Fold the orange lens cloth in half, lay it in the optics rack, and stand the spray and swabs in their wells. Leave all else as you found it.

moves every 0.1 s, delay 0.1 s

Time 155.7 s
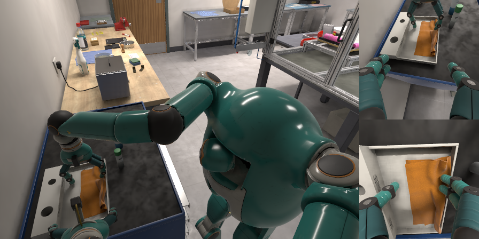C537 R419646371501600501594498533083t500451645i512551646m488550646e491577354 L441627320459565564589511545118t500568646i512433647m488433647e535603262

R500490498i500498500m500499500 L506500489504500502500t500506500i500494500m500494500
R500492498m500497500 L505500491504500502500
R500495499
hold
L500501500
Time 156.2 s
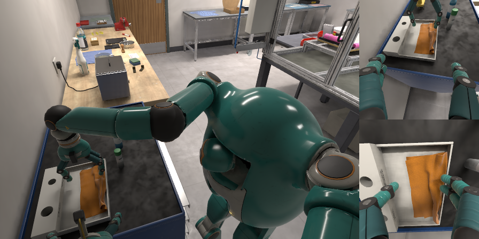C537 R420641370501600501594499533083t500450645i512550646m488550646e492575354 L444626316458560568588511545126t500575646i512426647m488425647e540606258

hold
R500501499m500499500
R502501496500500499500
R505500493500500498500 L500500500
R507500491501500498500
R508500489501500498500
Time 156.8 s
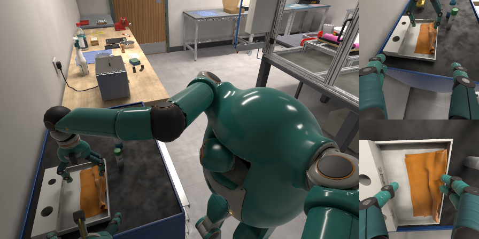C537 R421641369502600501594497533083t500450646i512550646m488549646e492575353 L444626316458560568588511545126t500575646i512426647m488426647e540606258

R510500488500500497500e505497499
R511500488500500497500
R514501489501499497500
R517503490501500496500
R518503492501500496500
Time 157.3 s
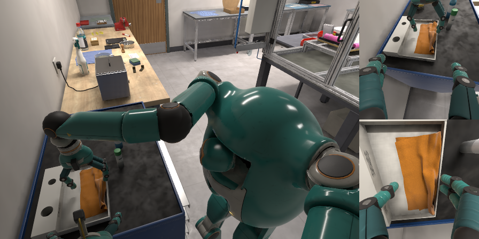C537 R427641363507600503594493534083t500450646i512550646m488549646e496575352 L444626316458560568588511545126t500575646i512426647m488426647e540606259

R517504495501500497500
R512505499
R506505500
R502506500500500499500
R501507500
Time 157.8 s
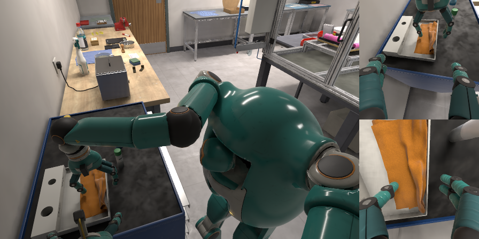C537 R434643360511599504594488533083t500450646i512550646m488549646e501576350 L444626316458560568588511545126t500575646i512426647m488426647e540606259

R500506500
R500505500
R499503500
R497503499
R495503499
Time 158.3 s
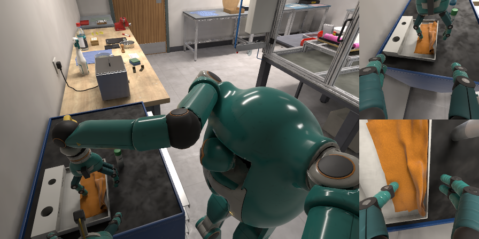C537 R434645360511599503594488533082t500450645i512550646m488549646e501577350 L444626316458560567588511545126t500575646i512426647m488426647e540606259

R494503498
R494502498
R494502498
R494502498t500498500
R494502498t500497500
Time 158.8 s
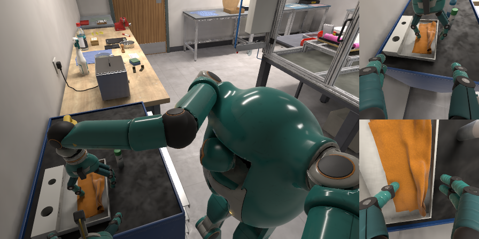C537 R431645359511599503594488533081t500451645i512550646m488549646e498578351 L444626316458560568588511545126t500575646i512426647m488426647e540606259

R494502498
R496502499
R498499499
R499495499
R500492498
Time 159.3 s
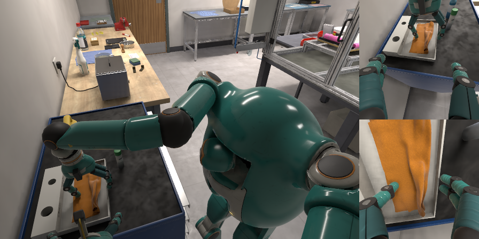C537 R429645359511599504594488533083t500450645i512550646m488549646e496578351 L444626316458560568588511545126t500575646i512426647m488426647e540606259

R502491497
R504494496t500501500
R505497494
R507499490
R509500487
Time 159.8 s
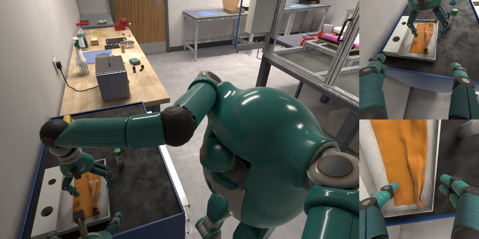C537 R430642357512599504593488533083t500449645i512550646m488549646e498576351 L444626316458560568588511545126t500575646i512426647m488426647e540606259

R511500485
R512500484
R511500485
R509500487
R505500492
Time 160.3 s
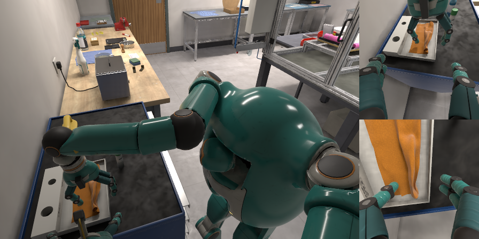C537 R436642349512599504594488533083t500450645i512550646m488549646e504577349 L444626316458560568588511545126t500575646i512426647m488426647e540606259

hold
hold
R500500501
L499501500500499500500
R501500500 L496501503499498501500
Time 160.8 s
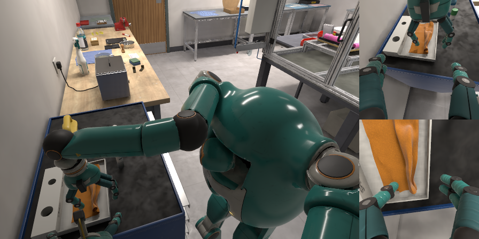C537 R437642347512599504593488533083t500450645i512550646m488549646e505578348 L444626316458560568588511545126t500575646i512426647m488426647e540606259

R502500500499500500500 L492502506499497502500
R502500500e501495500 L490503509498496503500
R502501500498500499500 L488505510498495503500
R503501501498500499500 L487506510498494504500
R503500501498500500500 L487505510497494504500
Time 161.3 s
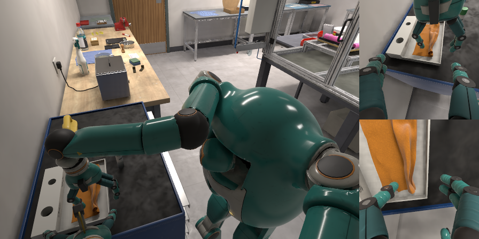C537 R438642347513599502593488533083t500450645i512550646m488549646e505576349 L440628319451560563585516551126t500575646i512426647m488426647e538606260

R503502500498500499500 L487507511497493504500
R502503500498500499500 L487508511497492505500
R500503501498500499500 L489509510497493505500
R500503500 L490509510497493505500
R500505500 L491510510
